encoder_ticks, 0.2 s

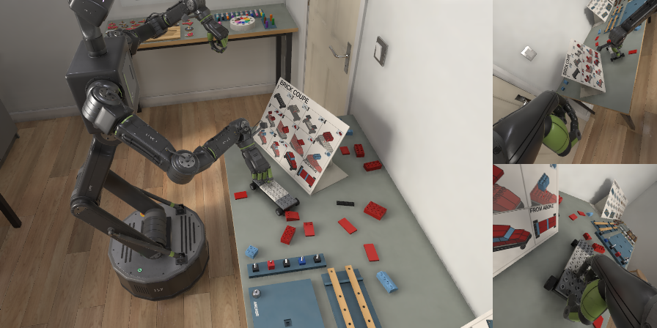R joints 53 32 -69 85 23 -99 108, 539 -253 38, 1 -3 -100, 48 -87 3, 19, tips 17 23 106, 17 70 108, 7 44 66, -10 42 60, -21 41 54. L joints 63 66 -37 114 89 -82 2, 445 269 324, 0 -1 -100, -77 64 -1, 0, tips 17 -42 106, 20 -51 108, 7 -45 64, -10 -42 57, -21 -42 52. Torso joints 467. Base. Camera 389 -1266 1061, 7 73 -68, 99 -14 -5
2646,2413,1259,3019,2305,918,3272,19,17,23,106,17,70,108,7,44,66,-10,42,60,-21,41,54,2759,2802,1631,3340,3065,1112,2072,0,17,-42,106,20,-51,108,7,-45,64,-10,-42,57,-21,-42,52,467,0,0,2048

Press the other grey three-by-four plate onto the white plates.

2646,2412,1258,3019,2305,917,3271,23,17,20,106,17,73,108,7,44,66,-10,42,60,-21,41,54,2759,2802,1631,3340,3065,1112,2072,0,21,-62,91,23,-32,93,7,-45,64,-10,-42,57,-22,-42,52,467,0,0,2048
